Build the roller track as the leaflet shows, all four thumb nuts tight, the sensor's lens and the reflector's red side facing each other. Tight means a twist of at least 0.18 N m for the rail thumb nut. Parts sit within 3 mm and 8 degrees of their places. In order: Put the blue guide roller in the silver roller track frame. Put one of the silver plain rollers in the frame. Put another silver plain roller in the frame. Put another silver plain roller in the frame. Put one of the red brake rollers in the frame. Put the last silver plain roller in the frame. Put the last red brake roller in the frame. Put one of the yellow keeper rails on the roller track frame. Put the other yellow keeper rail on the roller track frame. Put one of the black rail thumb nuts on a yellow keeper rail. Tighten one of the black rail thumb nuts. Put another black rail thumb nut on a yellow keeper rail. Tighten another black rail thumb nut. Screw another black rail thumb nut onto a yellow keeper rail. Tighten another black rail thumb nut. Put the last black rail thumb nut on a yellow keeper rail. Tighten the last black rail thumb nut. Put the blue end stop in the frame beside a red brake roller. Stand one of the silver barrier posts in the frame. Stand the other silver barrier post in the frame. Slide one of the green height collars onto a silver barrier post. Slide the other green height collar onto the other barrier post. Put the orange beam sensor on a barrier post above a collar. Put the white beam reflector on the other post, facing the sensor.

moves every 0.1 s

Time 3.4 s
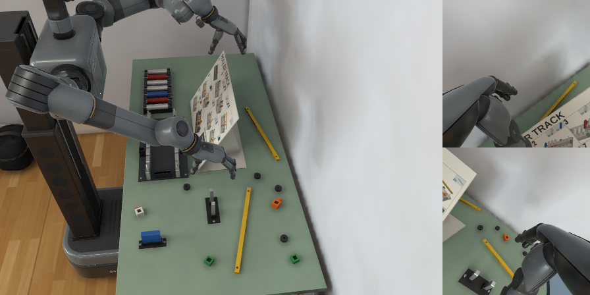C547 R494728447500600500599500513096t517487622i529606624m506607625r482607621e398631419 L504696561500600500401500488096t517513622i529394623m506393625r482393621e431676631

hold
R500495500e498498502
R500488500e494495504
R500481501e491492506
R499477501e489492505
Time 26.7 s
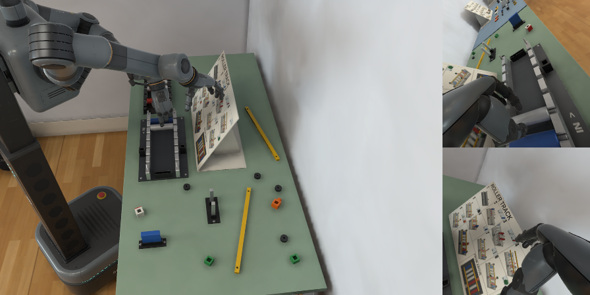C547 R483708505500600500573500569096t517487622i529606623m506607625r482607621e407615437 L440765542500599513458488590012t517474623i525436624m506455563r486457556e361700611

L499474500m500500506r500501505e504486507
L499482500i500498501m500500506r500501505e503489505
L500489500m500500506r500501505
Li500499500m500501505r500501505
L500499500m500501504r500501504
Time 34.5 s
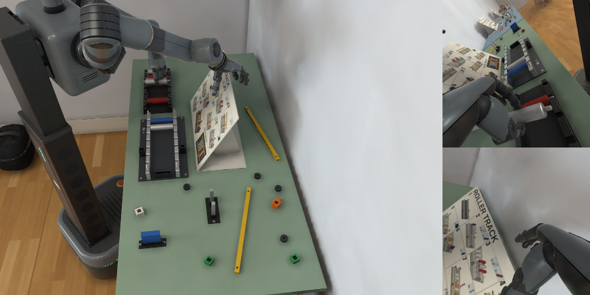C547 R504708526500600500572500569096t517487622i529606623m506607625r482607621e429615458 L428760599501600502463499593008t515471623i525437625m506456564r487458557e340690656

L512488437503500501500
L513494435503500500500
L513498435503500500500
L512499435503500500500
L512500435503500500500
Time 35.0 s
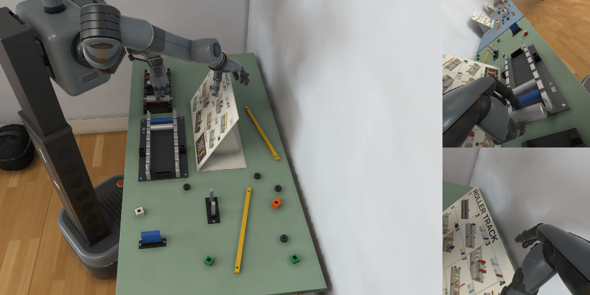C547 R505708526500600500572500569096t517487622i529606623m506607625r482607621e429615458 L434757568500600508463493593008t515471623i525437625m506455564r487458557e361698647

L513502435503500500500
L512505436503500500500t505482495r500499500
L511508440503499500500
L509514453
L506519468501500499500
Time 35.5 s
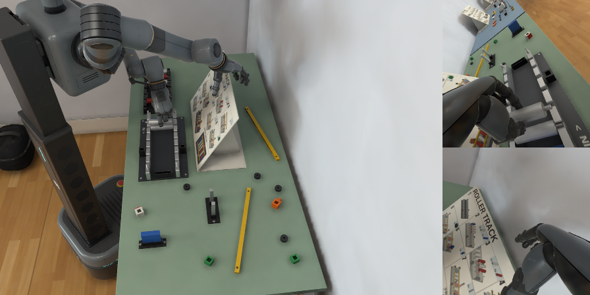C547 R505708526500600500572500569096t517487622i529606623m506607625r482607621e429615458 L440762534499599513462487592008t516470623i525436625m506455564r486457557e381706626

L502519485
L500516497
L500509501
hold
hold
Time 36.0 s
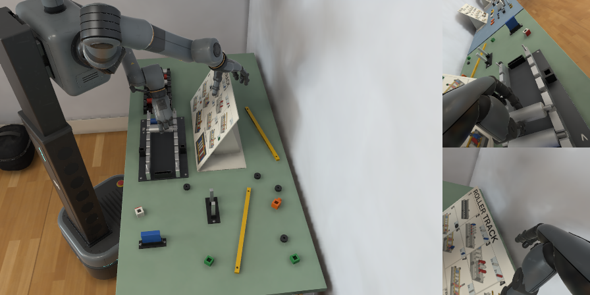C547 R505708526500600500572500569096t517487622i529606623m506607625r482607621e429615458 L441767532500599513462488592008t516470623i525436625m506455564r486457557e382709622

hold
L500501501500498500500
L500502501500496499500
L500502501
L500502500
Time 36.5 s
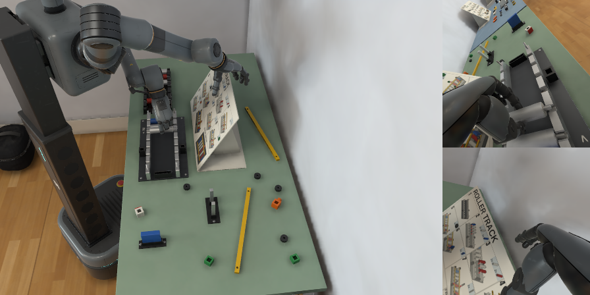C547 R505708526500600500572500569096t517487622i529606623m506607625r482607621e429615458 L441768532500599513459488590008t516470623i525436625m506455564r486457557e381710622

L500504500
L500507500
L500509500
L500510500
L500509500
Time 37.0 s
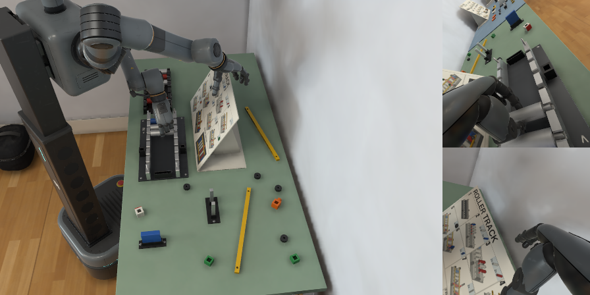C547 R505708526500600500572500569096t517487622i529606623m506607625r482607621e429615458 L441773532500599513459488590008t516470623i525436625m506455564r486457557e381711621

L500507500
L499504500
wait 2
Lt506482494
hold
R500499500
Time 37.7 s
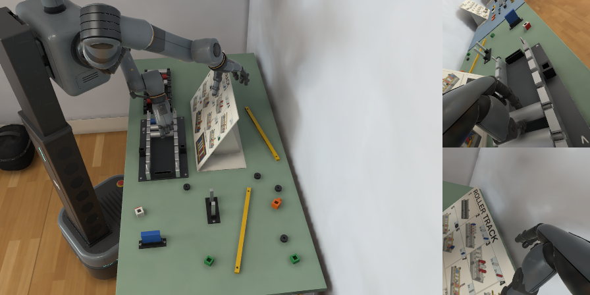C547 R505708526500600500572500569096t517487622i529606623m506607625r482607621e429615458 L441774532500599513459488591008t516470623i525436625m506455564r486457557e380712620

R500498500
hold
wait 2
Lt502491498i499509497
Lt499500500i500501500
Lt500501500i500499500
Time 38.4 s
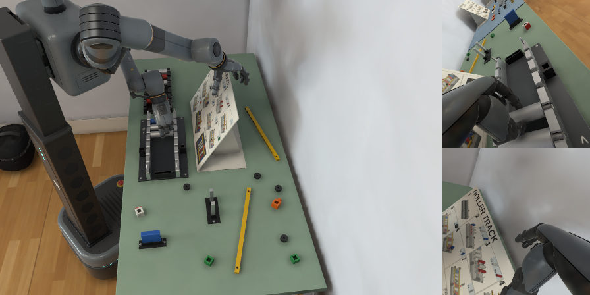C547 R505708526500600500572500569096t517487622i529606623m506607625r482607621e429615458 L441774532500599513459488591010t516472623i525436625m506455564r486457557e380712620

Lt500501500i500498500
Lt501501500
L500501501
L500497501
L500490500
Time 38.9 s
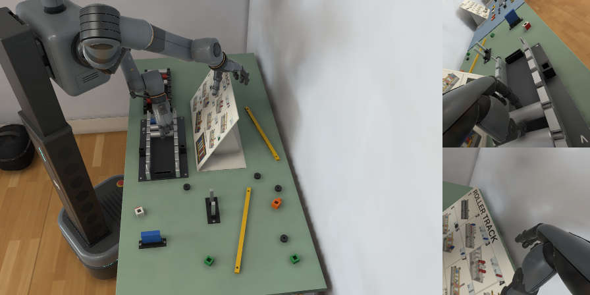C547 R505708526500600500572500569096t517487622i529606623m506607625r482607621e429615458 L441773532500599513459488590011t516472623i525434625m506455564r486457557e380712620

L500480500
L500471500t500501500m500500502r500501501
L500467500m500501506r500501505
L499470500t500501500i500499500m500500506r500503507
L500478500m500500506r500502507
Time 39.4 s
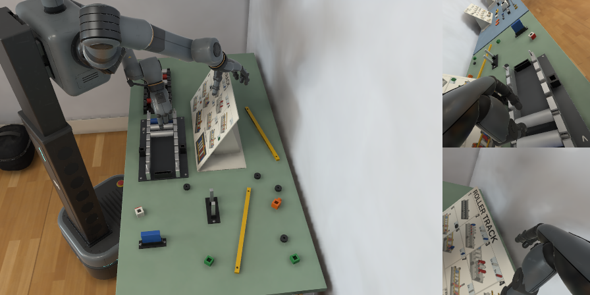C547 R505708526500600500572500569096t517487622i529606623m506607625r482607621e429615458 L441758532501599513459488590012t516473623i525434625m506456569r487459562e382708623

L500486500m500500506r500501505
L500492500r500500503
Lr500500502
hold
hold
B500500502
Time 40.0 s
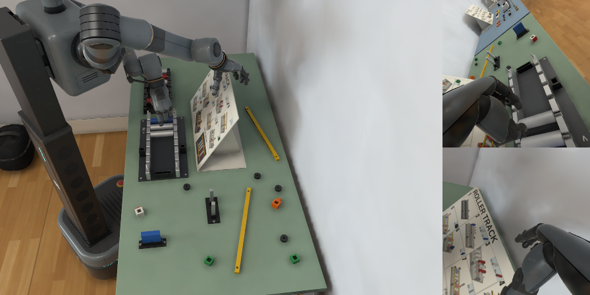C547 R505708526500600500572500569096t517487622i529606623m506607625r482607621e429615458 L441756532500599513459488590013t516474623i525433625m506456574r487460566e383706624

B500500508
B500500518
B500500529
R500500502 L500500502500499500500 B500500539
B500500547
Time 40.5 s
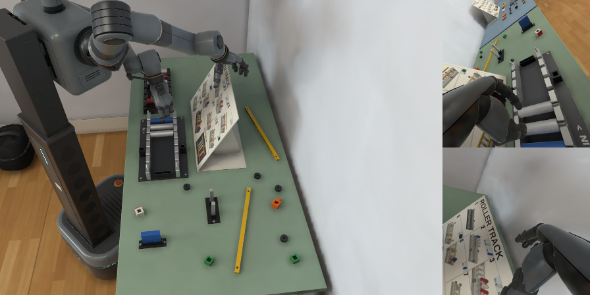C547 R505708540500600500565500576096t517487622i529606623m506607625r482607621e435615463 L440756540499599513450488586013t516474623i525433625m506456574r487460566e376706625

B500500554
R499499501 B500500560
L499500500 B500500566
B500500572
R500500501 B500500577
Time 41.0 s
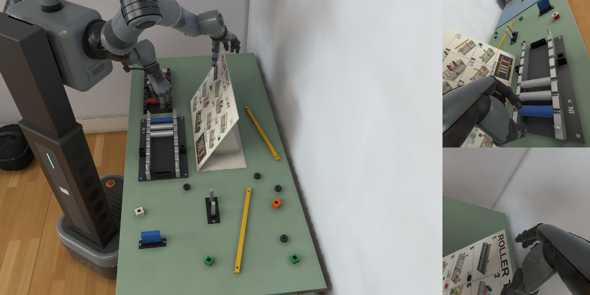C547 R498708576500600500545500589096t517487622i529606623m506607625r482607621e449615483 L436756560495599513431488571013t516474623i525433625m506456574r487460566e354706627

B500500580
B500500582
B500500582
B500500582
B500500580
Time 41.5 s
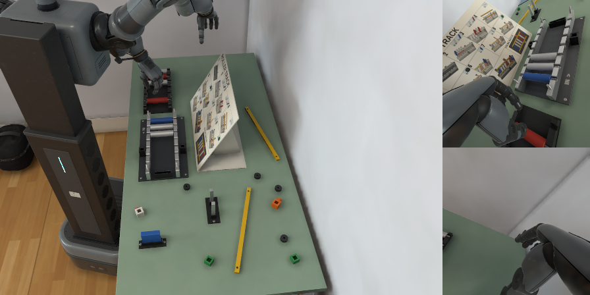C547 R479708616500600500516500599096t517487622i529606623m506607625r482607621e460615513 L424756582492599511413488547013t516474623i525433625m506456574r487460566e326706622

B500500578
B500500574
B500500569
B500500563
B500500556
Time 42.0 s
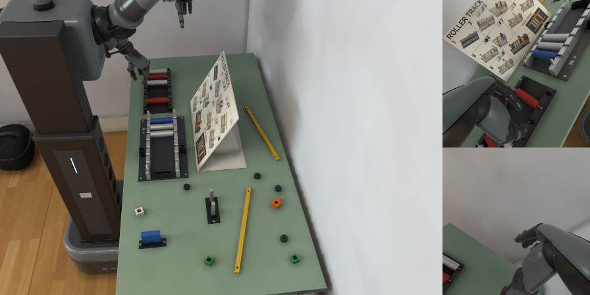C547 R455708643500600500492500600096t517487622i529606623m506607625r482607621e461615541 L410756597490599508404488525013t516474623i525433625m506456574r487460566e303706610

B500500549
B500500540
R501500499 B500500531
B500500522
L501500499 B500500512
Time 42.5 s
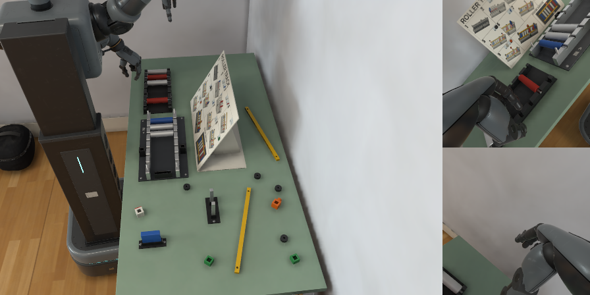C547 R439708655500600500478500598096t517487622i529606623m506607625r482607621e459615555 L401756604489599507401488511013t516474623i525433625m506456574r487460566e293706601

R501500499 B498500504
B491500500
R501499498 B480500499
B469500499
L501498496 B458500500
